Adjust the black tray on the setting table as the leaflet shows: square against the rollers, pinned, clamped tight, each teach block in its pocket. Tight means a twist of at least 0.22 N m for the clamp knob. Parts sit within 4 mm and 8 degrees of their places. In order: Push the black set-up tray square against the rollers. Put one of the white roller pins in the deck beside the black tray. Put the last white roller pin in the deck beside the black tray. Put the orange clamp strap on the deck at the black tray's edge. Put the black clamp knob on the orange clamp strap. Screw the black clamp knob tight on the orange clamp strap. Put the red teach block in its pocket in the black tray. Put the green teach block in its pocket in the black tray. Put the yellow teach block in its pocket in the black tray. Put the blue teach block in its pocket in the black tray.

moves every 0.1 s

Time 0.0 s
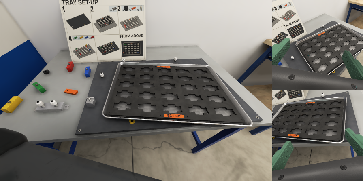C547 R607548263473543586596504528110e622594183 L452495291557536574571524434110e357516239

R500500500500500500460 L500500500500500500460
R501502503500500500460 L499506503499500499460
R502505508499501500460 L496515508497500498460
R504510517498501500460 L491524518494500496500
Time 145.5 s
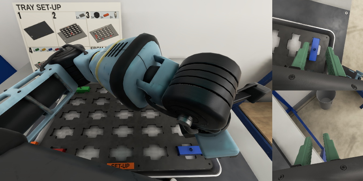C547 R635578283521586545591500458024e637566192 L546573274550587501502500400036e456543313

done
